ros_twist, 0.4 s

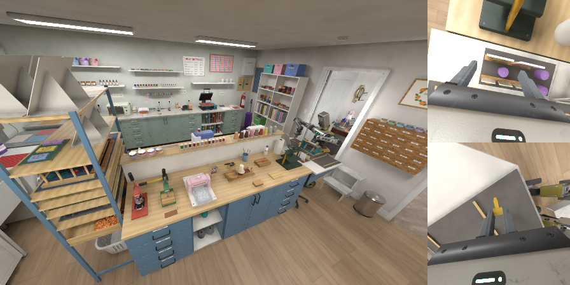R 354 -146 65, 0 -18 -98, -100 -4 1, 19. L 569 452 181, 40 15 -91, 35 -94 0, 90. Base. Camera 2055 2062 1199, -8 -87 -49, -100 6 5

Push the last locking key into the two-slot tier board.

right_twist: {linear: {x: 0.014, y: 0.078, z: 0.053}, angular: {x: 0.02, y: 0.00, z: -1.15}}
right_gripper: {position: 0.000}
left_twist: {linear: {x: 0.000, y: 0.000, z: 0.000}, angular: {x: 0.00, y: 0.00, z: 0.00}}
left_gripper: {position: 0.090}
cmd_vel: {linear: {x: 0.000, y: 0.000}, angular: {z: 0.000}}
